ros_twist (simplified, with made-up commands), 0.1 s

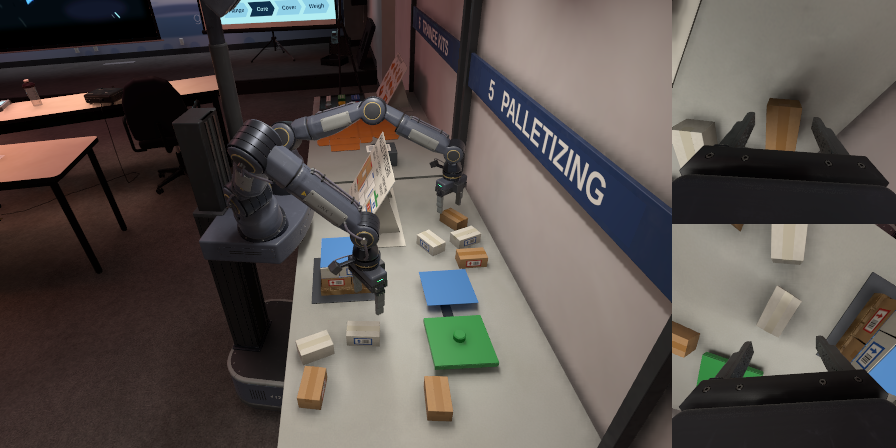R 427 -393 131, 1 0 -100, -64 77 0, 90. L 669 182 66, 0 0 -100, 75 66 0, 82. Base. Camera 530 -1178 919, -18 80 -57, 98 17 -7

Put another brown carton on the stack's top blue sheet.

right_twist: {linear: {x: 0.000, y: 0.000, z: 0.000}, angular: {x: 0.00, y: 0.00, z: 0.00}}
right_gripper: {position: 0.090}
left_twist: {linear: {x: -0.001, y: 0.002, z: -0.106}, angular: {x: 0.00, y: 0.00, z: 0.00}}
left_gripper: {position: 0.082}
cmd_vel: {linear: {x: 0.000, y: 0.000}, angular: {z: 0.00}}
